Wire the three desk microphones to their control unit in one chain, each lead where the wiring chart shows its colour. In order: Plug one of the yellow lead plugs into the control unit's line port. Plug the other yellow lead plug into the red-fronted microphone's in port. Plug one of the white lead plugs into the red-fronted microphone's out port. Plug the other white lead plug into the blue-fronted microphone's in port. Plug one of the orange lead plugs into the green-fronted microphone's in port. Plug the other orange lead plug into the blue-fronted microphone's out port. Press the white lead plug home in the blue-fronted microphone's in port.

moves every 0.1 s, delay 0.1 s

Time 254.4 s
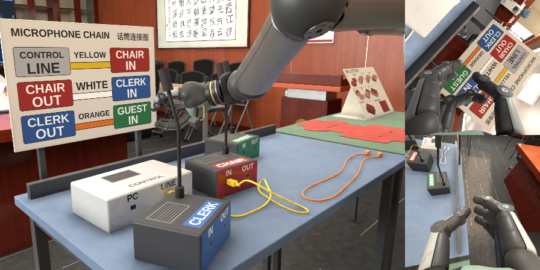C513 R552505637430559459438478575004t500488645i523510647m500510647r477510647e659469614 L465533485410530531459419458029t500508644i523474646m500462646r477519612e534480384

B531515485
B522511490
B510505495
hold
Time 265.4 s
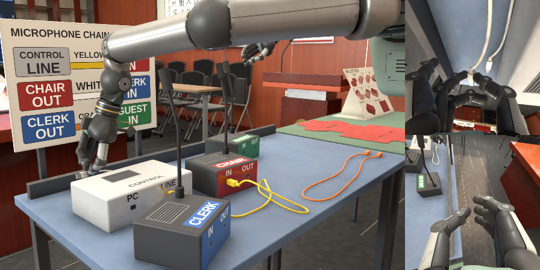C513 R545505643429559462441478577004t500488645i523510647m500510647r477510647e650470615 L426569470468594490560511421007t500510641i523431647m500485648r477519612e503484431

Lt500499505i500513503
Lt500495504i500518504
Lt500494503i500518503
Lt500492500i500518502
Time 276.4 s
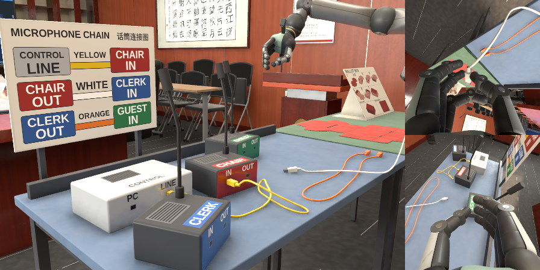C513 R557505574452559435413478544004t500488645i523510647m500510647r477510647e663470594 L651520517518584550402521500007t500504644i523474647m500479650r477519612e607447414

L464503497502498514500
L459504497503497517500
L457506497503497518500e502493495
L456506497503497518500
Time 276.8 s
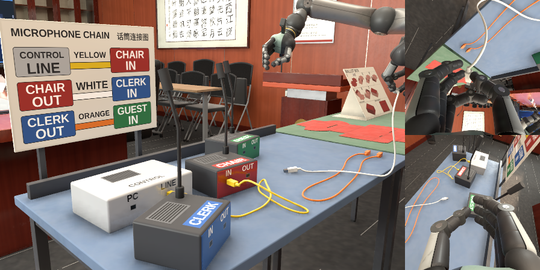C513 R557505574452559435413478544004t500488645i523510647m500510647r477510647e663470594 L634522516498584554400499497007t500504644i523474647m500479650r477519612e607445411

L454506498503497519500
L453506499503497519500
L454506498503496518500
L458506493502496518500e499502499
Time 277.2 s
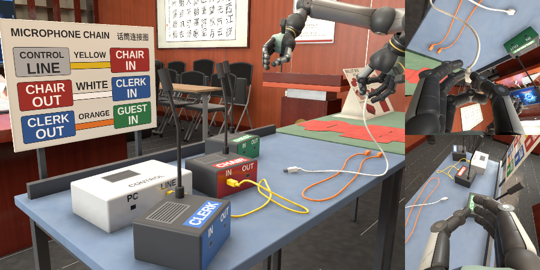C513 R557505574452559435413478544004t500488645i523510647m500510647r477510647e663470594 L613525516473578557404472493007t500504644i523474647m500479650r477519612e607444409

R501499497 L460507486500496518500
R499502491502499501500 L462510480499495517500
R496505483503498502500 L464514475498494515500
R492508473505497502500 L465515470497493514500
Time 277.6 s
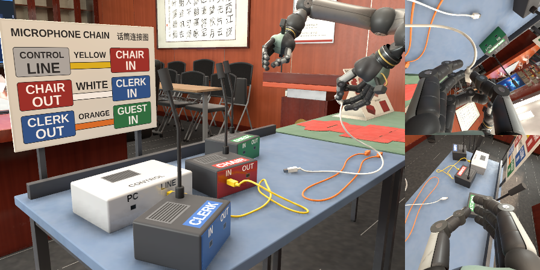C513 R556506572452560436413476543004t500488645i523510647m500510647r477510647e663470594 L594529510451568554415449487007t500504644i523474647m500479650r477519612e607446408

R489510465507496503500 L467516467496493514500e498507497
R487514458508495503500 L469516466495492514500e498506499
R485515455509495504500 L470514465495492514500e497510499
R484514453509495504500 L470514464495492514500e497511497
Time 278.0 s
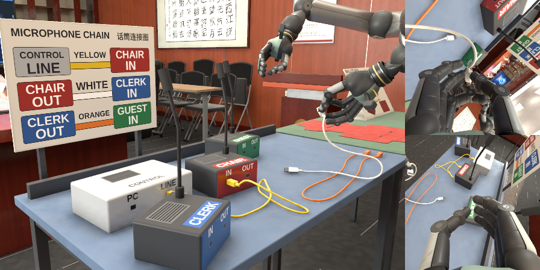C513 R551512556454565439411469534004t500488645i523510647m500510647r477510647e659473592 L579536496432559544429432482007t500504644i523474647m500479650r477519612e606449405

R485512450510494504500 L470513463495492514500e497512497
R487511449511491504500 L469513464495492514500e497512499
R490512451512490504500 L470515468495492513500
R491512452512489504500 L473516472495491512500
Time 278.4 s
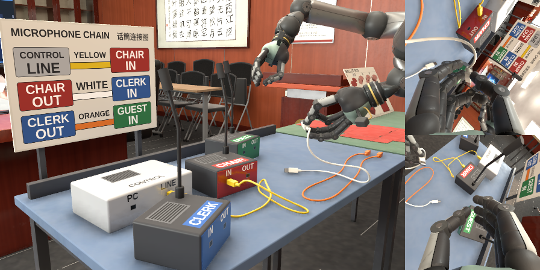C513 R544518536457571444410460518004t500488645i523510647m500510647r477510647e651474585 L564542481417546531447418480007t500504644i523474647m500479650r477519612e604454404

R492513452513488504500 L477517477494490510500
R492512451513488504500 L478517484493487508500
R493510453513488503500e474489465 L480515491493486505500
R495508459511490503500 L486514495494487502500e501559512
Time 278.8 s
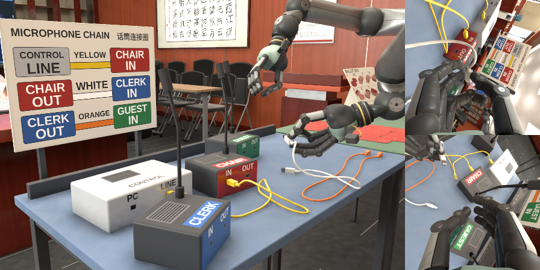C513 R539525515462579452411454494004t500488645i523510647m500510647r477510647e640472573 L553549472408537513461410481007t500504644i523474647m500479650r477519612e602470406

R496506464509491503500 L491511499495488502500e507570502
R496506469509493502500 L491511499495488502500e514574495
R493508464510492503500 L487514495493485502500e518564505
R490515460511491504500 L485517495492484502500e517545520
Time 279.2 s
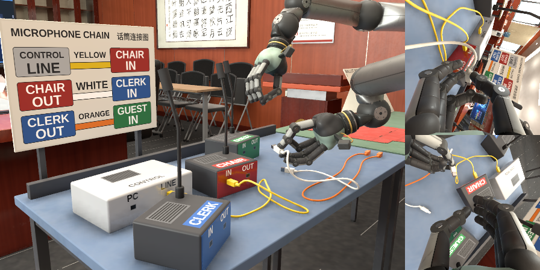C513 R537528500465584459415453475004t500488645i523510647m500510647r477510647e632468560 L547555471407535492467407483007t500504644i523474647m500479650r477519612e605499407

R482523468510494507500 L485518497492484502500e512523530
R475531478508498509500 L486518499492484502500e508509535
R472536487506501510500 L488517501494488502500e505498534
R473538492505502511500 L491516502496492502500
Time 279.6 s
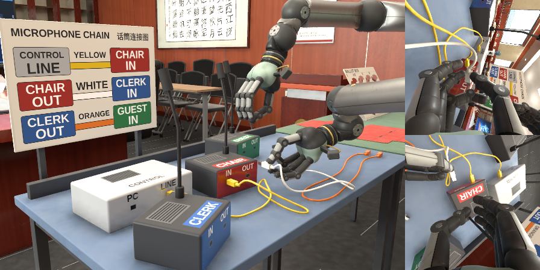C513 R527540487460586468422450462004t500488645i523510647m500510647r477510647e625470543 L540564469411531466472405487007t500504644i523474647m500479650r477519612e612513418

R479536495504502509500 L494514503
R487530497503502506500 L498511503500499500500
R494525498 L500510502
R499519499 L500509502501500500500
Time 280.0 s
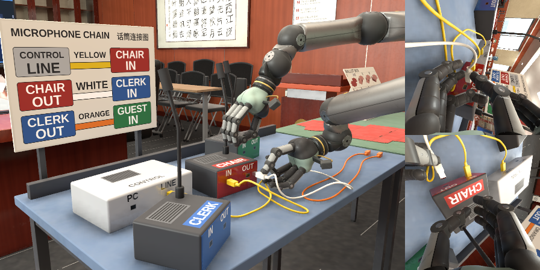C513 R518554486450583474427444461004t500488645i523510647m500510647r477510647e623479533 L537571470413529460474404488007t500504644i523474647m500479650r477519612e613512427

R501514500500500501500 L500505501
R502510501
R502505501
hold
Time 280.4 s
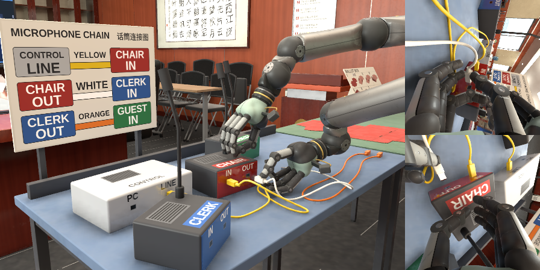C513 R518560486450582474427443461004t500488645i523510647m500510647r477510647e623484531 L537573470413529460474404488007t500504644i523474647m500479650r477519612e614512429

R502500500
hold
R502499500
hold
R502498500
R502498501
hold
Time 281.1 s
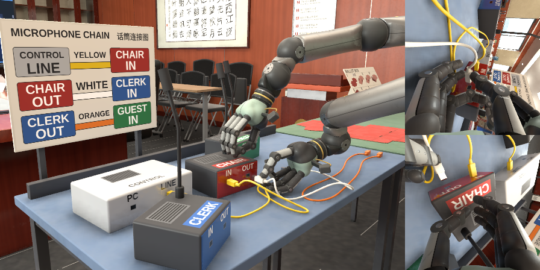C513 R518561486450582474427443461004t500488645i523510647m500510647r477510647e623484532 L537573470413529461474404487007t500504644i523474647m500479650r477519612e614512429

hold
hold
R503502499 L499498502499501500500
R503506499 L497498504
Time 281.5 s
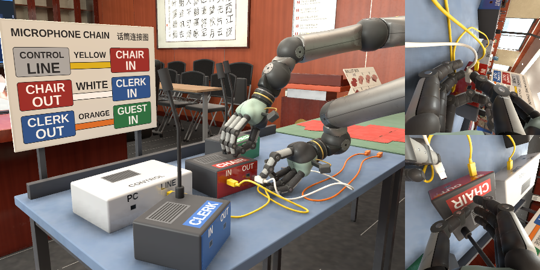C513 R518560486450582474427443461004t500488645i523510647m500510647r477510647e623484532 L537573470413529460474404487007t500504644i523474647m500479650r477519612e614512429

R502508500 L497499504500502501500
R501508500 L498500503500502501500
R500507500 L498500502
Rt500496502
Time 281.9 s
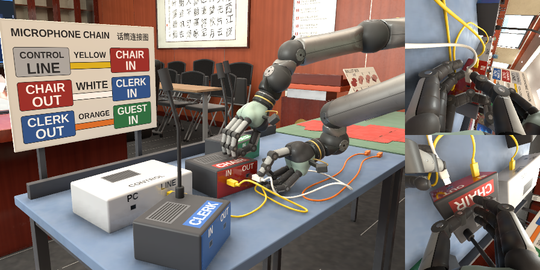C513 R518563486449582474428443461000t500492643i523510647m500510647r477510647e623485531 L536573472412528462475404489007t500504644i523474647m500479650r477519612e613510431

Rt500494503 L500500499
hold
Rt500492504
hold
Rt500491505
Rt500490505
Rt500489505 L500500499
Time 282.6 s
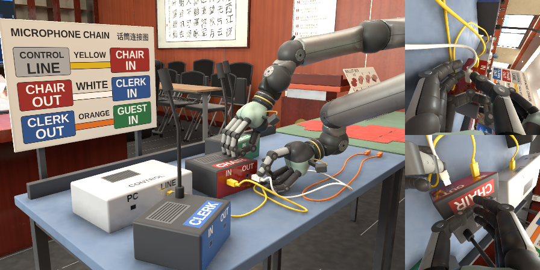C513 R518563486450582474427443461000t500492643i523510647m500510647r477510647e623486531 L535573472412528462475404489007t500504644i523474647m500479650r477519612e614510432

hold
Rt500488505 L500500499
hold
Rt500487505
Rt500487504
Rt500487504 L499500500
Rt500486504 L498501501
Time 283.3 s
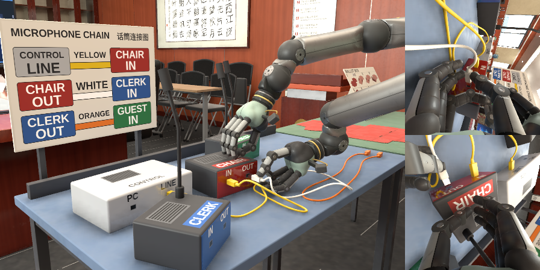C513 R518562486449582474428443461001t500491644i523510647m500510647r477510647e623485531 L535573472412528462475404489007t500504644i523474647m500479650r477519612e614510432

L498500502
Rt500486505 L498499502
Rt500486505 L498499502
L498500502
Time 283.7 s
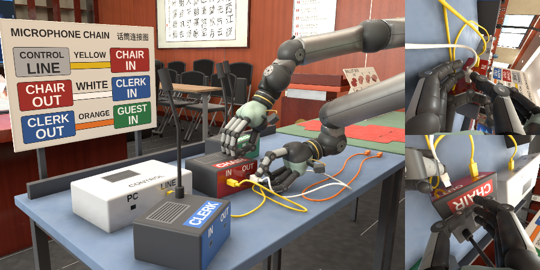C513 R518562486449582474428443461002t500490644i523510647m500510647r477510647e623485531 L534573473412528462475404489007t500504644i523474647m500479650r477519612e614509433

Rt500485505 L497500502
L497500503
L497499503
Rt500485505
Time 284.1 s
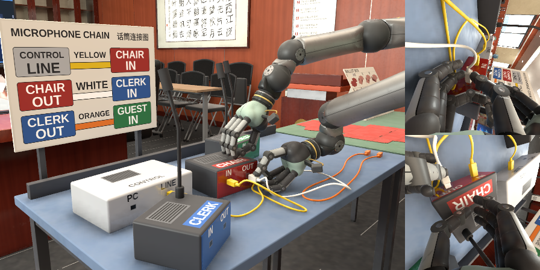C513 R518562486449582474428443461003t500489644i523510647m500510647r477510647e623485531 L533573474412528462475404489007t500504644i523474647m500479650r477519612e614509435

hold
hold
R502507500 L499500501
R502506500 L498500502
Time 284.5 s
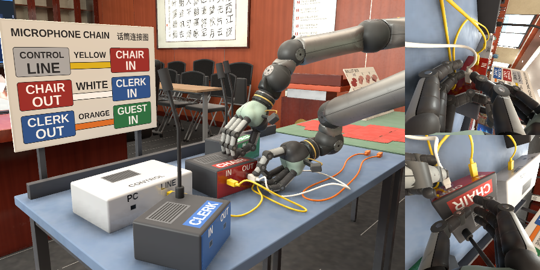C513 R518562486449582474428443461003t500489644i523510647m500510647r477510647e623485531 L533573474412528462474404489007t500504644i523474647m500479650r477519612e615509435

R503505500 L498500503
L498500503
R503506500t500486504 L498499503
L498499504
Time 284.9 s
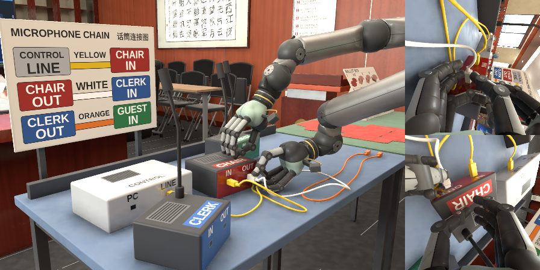C513 R518562486449582474428443461004t500489645i523510647m500510647r477510647e623485531 L532573475412528462474404489007t500503644i523474647m500479650r477519612e615509436

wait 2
Rt500487504
hold
Rt500487503
Rt500488503
L499499502
L500498501
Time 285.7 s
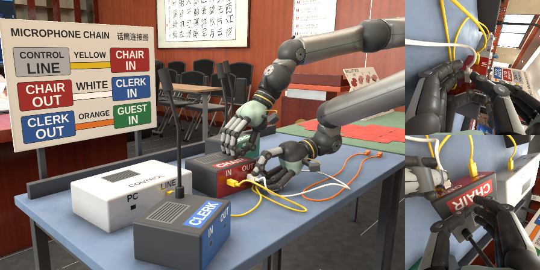C513 R518562486449582474428443461003t500489644i523510647m500510647r477510647e623485531 L532573475412528462474404489007t500503644i523474647m500479650r477519612e615509437

L501498499
Rt500488504
hold
hold
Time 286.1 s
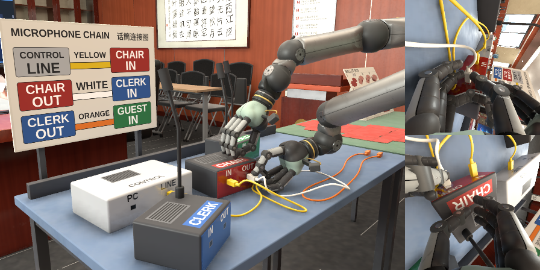C513 R518562486449582474428443461003t500489644i523510647m500510647r477510647e623485531 L532573475412528462474404489007t500503644i523474647m500479650r477519612e614509436

Lt500509501m500488500
Lt500513501
Lt500513500m500488500
Lt500505500m500492499
Rt500488504 Lt500497500m500497498
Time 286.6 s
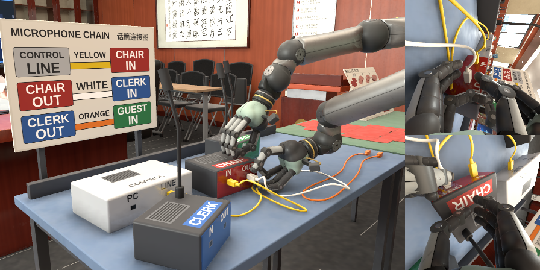C513 R518562486449582474428443461003t500489644i523510647m500510647r477510647e623485532 L532573475412528462475404489027t500514644i523474647m500469650r477519612e614508436

Lt500494500m500499498
Lm500500498
hold
hold
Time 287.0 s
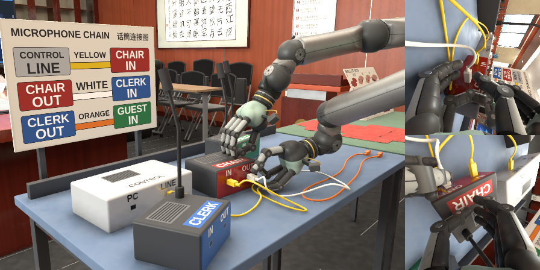C513 R518562486449582474428443461003t500489644i523510647m500510647r477510647e623485532 L532573475412528462475404489022t500509644i523474647m500469647r477519612e614508436

Rt500489505 Lt500499500
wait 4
Rt500488504 L501499496500503499500
L502499492500507499500
Rt500488503 L503500489500507499500
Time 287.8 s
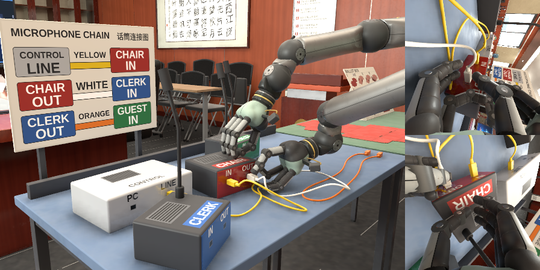C513 R518562486449582474428443461003t500490645i523510647m500510647r477510647e623485532 L532573475411528464474404490022t500508644i523474647m500468647r477519612e614508434

L503501489500506499500
L502501493501504499500
hold
Lm500499500
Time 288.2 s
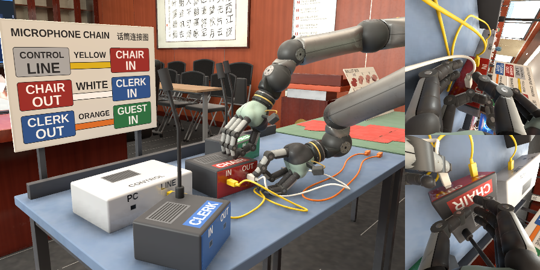C513 R518562486449582474428443461003t500489644i523510647m500510647r477510647e623485532 L533573471409530472472404491022t500508644i523474647m500468647r477519612e610505425

hold
Rt500489504
hold
Lt500495498m500509500
Lm500509502
Lt500495498m500509501
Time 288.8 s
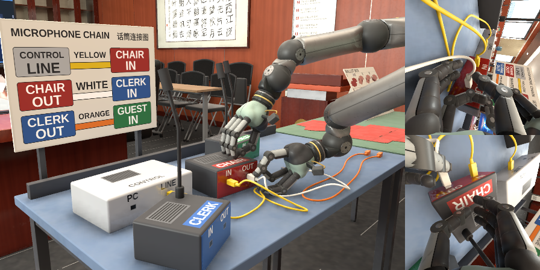C513 R518562486449582474428443461003t500489644i523510647m500510647r477510647e623485532 L533573471409530473471405491020t500507644i523474647m500470647r477519612e609505425

Lm500510500
Lm500512499
Lt500499499m500510499
Lm500512498
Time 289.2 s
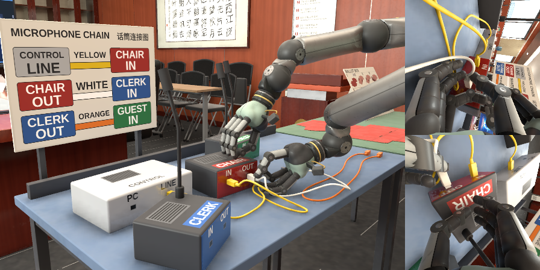C513 R518562486449582474428443461003t500489644i523510647m500510647r477510647e623485532 L533573471409530473471405491005t500504642i523474647m500481648r477519612e609505425

Lm500512497
Lt500496497
Lt500494496
Lt500492495
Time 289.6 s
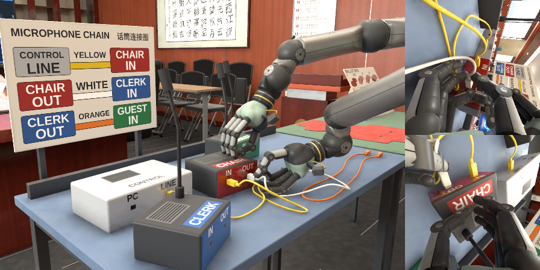C513 R518562486449582474428443461003t500489644i523510647m500510647r477510647e623485532 L533573471409530473471405491004t500505642i523474647m500484648r477519612e609505425

Lt500491495
Lt500490496
hold
L502499501t500490497
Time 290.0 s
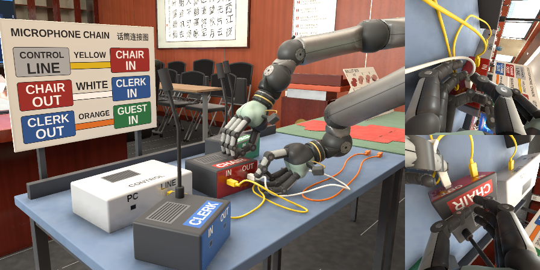C513 R518562486449582474428443461003t500489644i523510647m500510647r477510647e623485532 L533573471409530473471405491002t500504641i523474647m500484649r477519612e609505425

L502500502
L502500504t500493498
L500500505
L499500505
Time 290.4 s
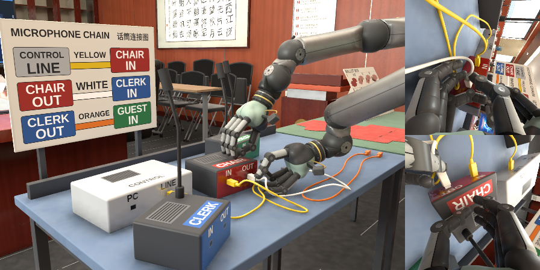C513 R518562486449582474428443461003t500489644i523510647m500510647r477510647e623485532 L534573471409530472471405491002t500502642i523474647m500482649r477519612e610505425

L498499506t500502498
L496499507t500503497
L495499507t500504496
L495498506
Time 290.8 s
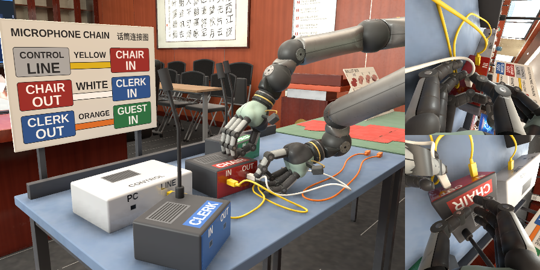C513 R518562486449582474428443461003t500489644i523510647m500510647r477510647e623485531 L533574472409530472471405492002t500503642i523474647m500483649r477519612e610505427

L495498507t500500498
L495497507t500496501
L496497506
Rt500490504 Lm500511497
